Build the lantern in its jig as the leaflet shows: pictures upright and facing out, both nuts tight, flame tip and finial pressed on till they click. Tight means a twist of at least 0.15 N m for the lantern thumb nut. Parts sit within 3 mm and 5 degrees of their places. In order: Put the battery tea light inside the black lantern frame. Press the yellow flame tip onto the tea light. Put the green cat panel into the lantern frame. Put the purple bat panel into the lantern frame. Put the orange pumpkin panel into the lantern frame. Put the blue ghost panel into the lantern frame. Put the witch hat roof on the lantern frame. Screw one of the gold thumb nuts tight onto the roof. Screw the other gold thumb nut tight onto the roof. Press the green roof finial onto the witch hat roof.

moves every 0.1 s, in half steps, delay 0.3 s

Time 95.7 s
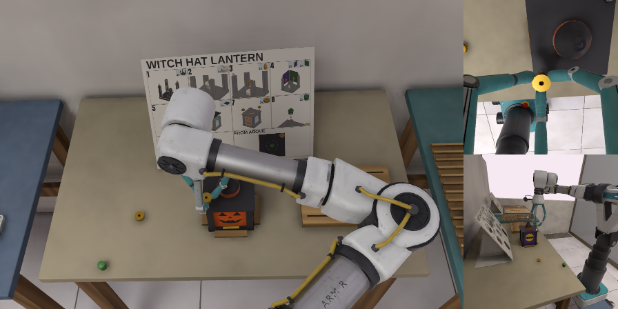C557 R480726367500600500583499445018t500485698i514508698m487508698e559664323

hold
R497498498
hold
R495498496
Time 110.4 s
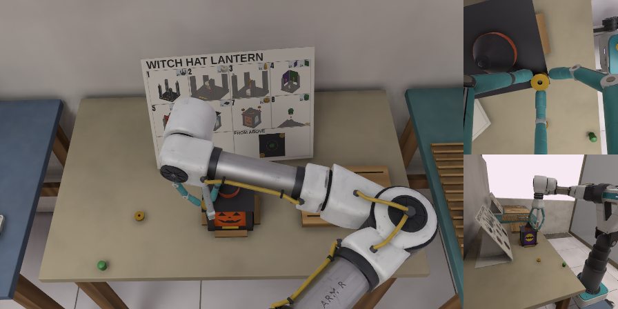C557 R479730367500600500441500419024t500481698i518509699m485508698e559666323

R497496498500356500500t500503499
R498496499502356501500
R498496499502366501500
R500498497500408500500
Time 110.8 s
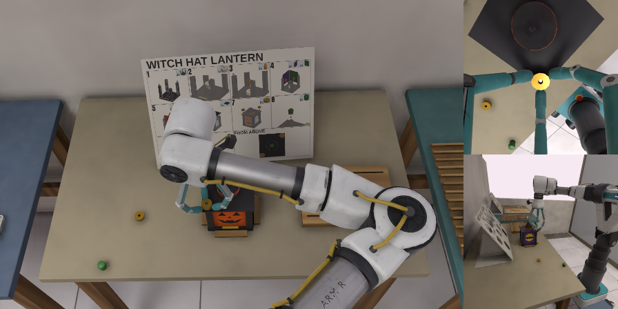C557 R479730367500600499537499407024t500482698i518509699m485508698e559666323

hold
R498498499500486500500t500499501
Re504494495
hold
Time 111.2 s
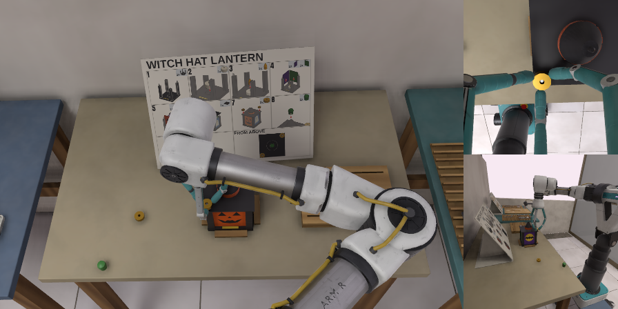C557 R479730367500600500589500455023t500483697i518509699m485509698e559667323

hold
hold
R500498497501504498500t500500501i498501500m500500501
R500498497501506498500t500502501i496499500m502499501
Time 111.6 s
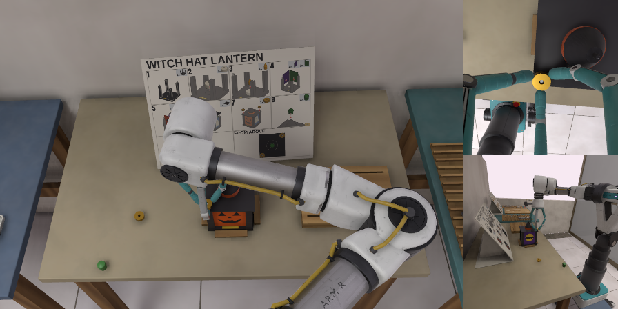C557 R479730367500600500591500458024t500482698i518509699m485509698e559666323

R498500496500508500500i496499501
R498500499500516500500t500504500m504498500
R498500499500556500500t500503499i497498499m503498499
R498500499500600500500t500508497i490494495m509494496
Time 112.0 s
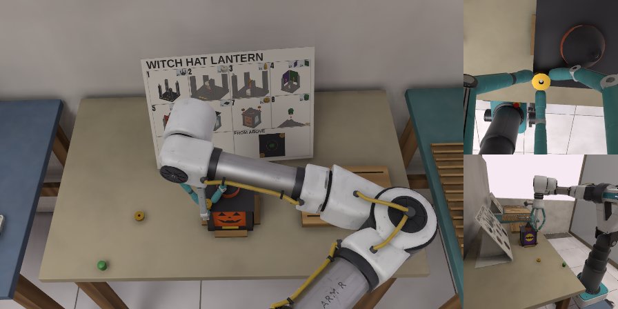C557 R479730367500600500590500456022t500483699i516509699m485508699e559666323

R498498499500630500500t500509497i488494495m511493496
R500498497500638500500e502494497
R500496497500640500500t500509497i487494496m510494496
R498498499500642500500t500510497i486493495m512493495
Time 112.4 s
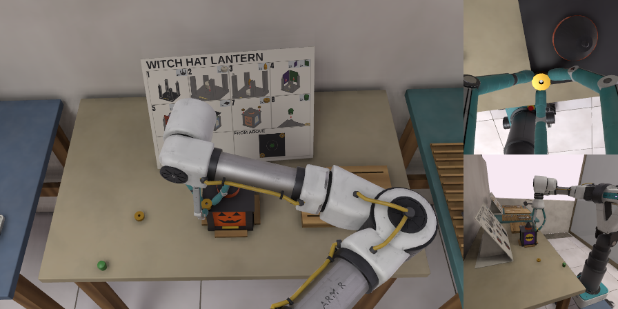C557 R479730367500600500572500431020t500484699i516508699m487508699e559667323

R498498499500642500500t500511496i484492494m514492494
R498498499500642500500t500512496i483491493m514491494e502496497
R498496499500642500500
R498496496500642500500
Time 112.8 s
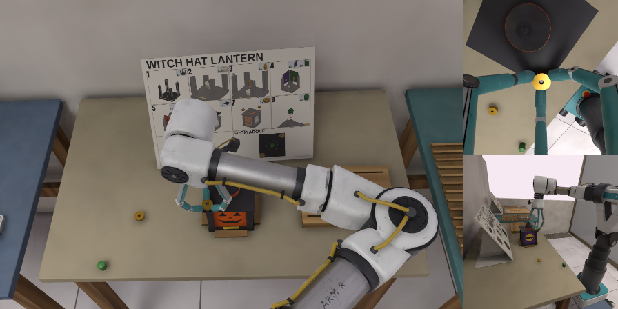C557 R480730367500600500493500400019t500485699i515508699m488507699e559666322

R498496496500642500500
R498496496500642500500e502494497
R497496498500642500500
R497496498500642500500
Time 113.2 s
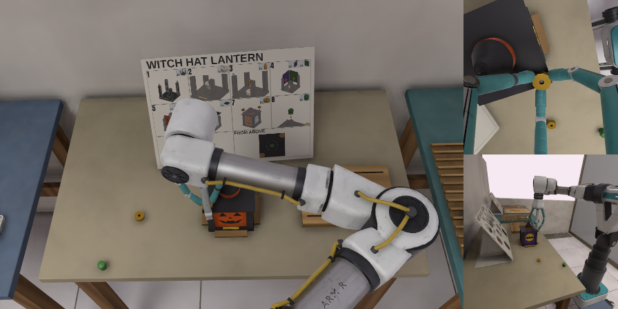C557 R480730367499600500412500452018t500485698i515508699m488507698e559666322

R496496499500640500500
R496496499500640500500e501496498
R496496499500642500500
R494496498500642500500
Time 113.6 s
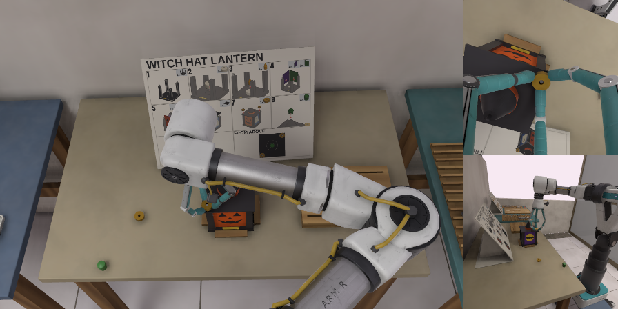C557 R480730367500600501408500539018t500485698i515508699m487507698e559665322

R495496496500642500500e502494497
R495496496502642501500
R497496498502642501500
R496496499502642501500
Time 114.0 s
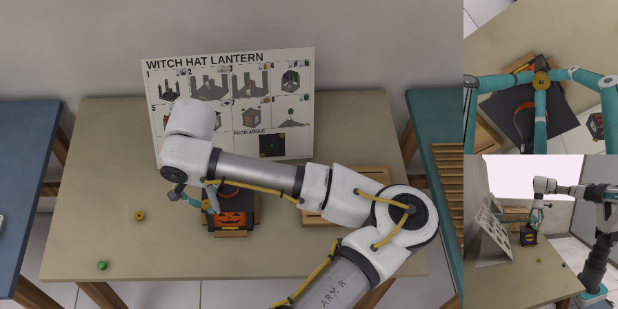C557 R479730366501600500472500596018t500485698i515508699m487507698e559664323

R497498500500642500500e506496495
R497498500500642500500m515493495
R498498499500642500500
R497498500502634501500
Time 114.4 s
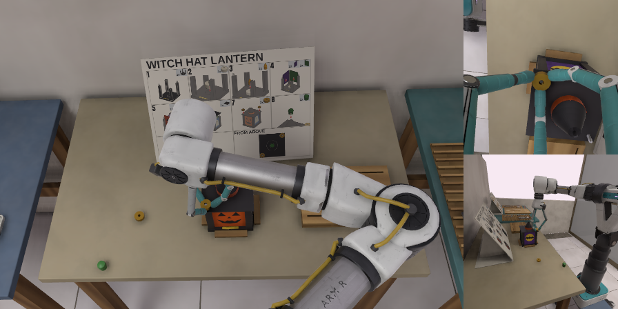C557 R479730366500600500557500582018t500485698i515508699m487506698e559663323

R497498500502592501500
R497498498500546500500
R497498498t500508498i486491495m513494496
Rt500507498i488492495m511495496
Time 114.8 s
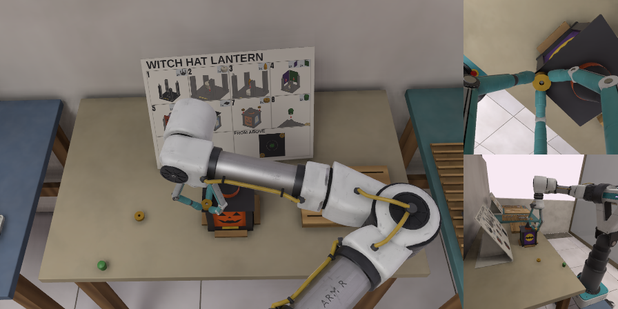C557 R479730367500600500598500520018t500485698i514509699m487507699e559663322

Rt500506498m510495496
Rt500505499i490494497m508496497
R498498499501496498500t500502499i497498499m503498499
R498498499501488498500t500499500i500501500m499500500
R498496499500446500500t500499500i501501500m499501500e504496495
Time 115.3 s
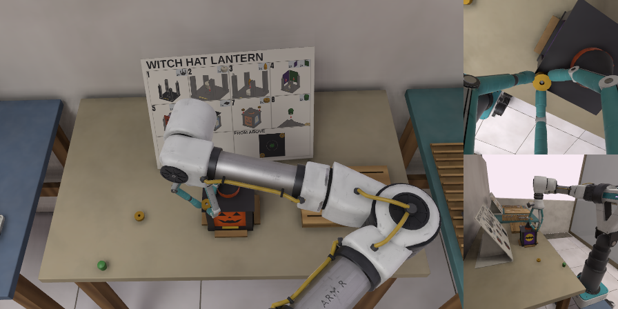C557 R479731367500600499600500500019t500485698i515509699m487508699e559663322

R498496499500402500500t500498500i502501500m499501500
R498496499500372500500t500498500i502500500m499502500
R498498499500362500500t500498500i502500500m499501500
R498496499500358500500i501500500e502500497
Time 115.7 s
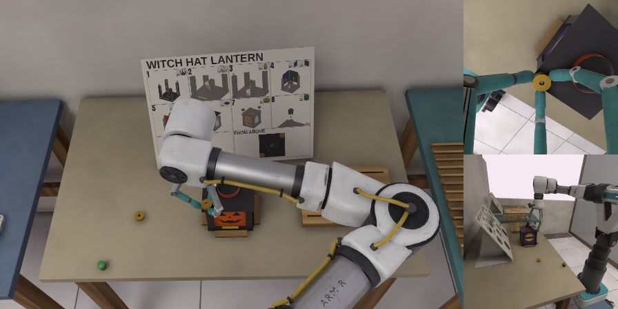C557 R479730367500600500596500529023t500483699i516510699m484509699e559663322

R498496499500358500500t500498500m498501500
R498496496500358500500
R498496496500358500500t500498500m498501500
R498496499500358500500
